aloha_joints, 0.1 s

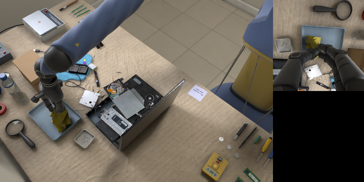R joints 106 24 -145 40 -58 38 -158, 1074 -540 110, 14 -7 -99, 4 -100 8, 0, tips 0 -9 177, 15 8 179, -15 9 179. Torso joints 576. Camera 1180 72 1009, -39 -39 -83, -71 70 0
[1.848, 0.421, -2.529, 0.703, -1.020, 0.665, -2.765, 0.00, 0.000, -0.009, 0.177, 0.015, 0.008, 0.179, -0.015, 0.009, 0.179, 0.576]

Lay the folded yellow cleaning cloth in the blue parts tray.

[1.814, 0.423, -2.489, 0.678, -1.059, 0.573, -2.802, 0.00, 0.000, 0.003, 0.172, 0.015, -0.002, 0.175, -0.015, 0.001, 0.175, 0.575]
